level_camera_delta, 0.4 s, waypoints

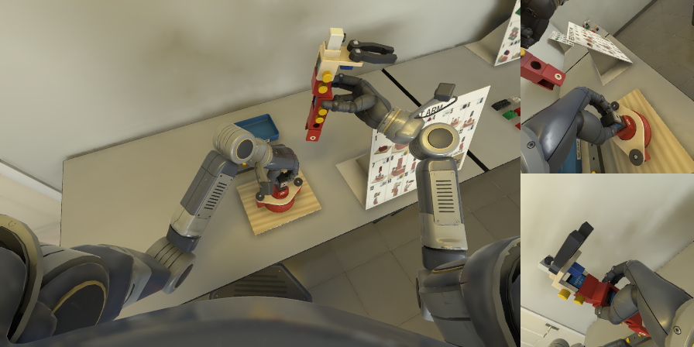R 147 344 394, -100 -1 5, 5 1 100, 42, tips 15 14 124, 24 72 125, 6 72 126, -10 43 56, -22 42 51. L 62 560 294, 2 100 -1, -93 1 -38, 19, tips 15 -29 124, 24 -62 125, 7 -62 125, -10 -43 56, -22 -42 51. Base. Head 2 61. Camera 1439, 0 88 48, 100 0 0

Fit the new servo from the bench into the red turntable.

R500499500500500500485t504539489i498480494m499482494r500500500l500500500 L500508500500500500485t503479493i498512496m499510496r500501500l500500500 B500500500
